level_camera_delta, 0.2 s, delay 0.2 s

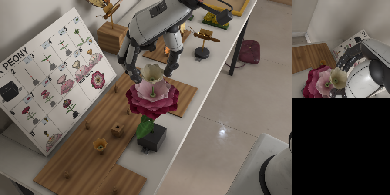R 13 500 553, 0 100 1, -99 0 -15, 57, tips 21 27 177, 34 105 178, 9 105 178, -14 58 91, -30 55 82. Camera 1540, 0 73 68, 100 0 0

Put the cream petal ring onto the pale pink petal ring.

R500508497499500500499t501500500m500499500r500500501l500500501
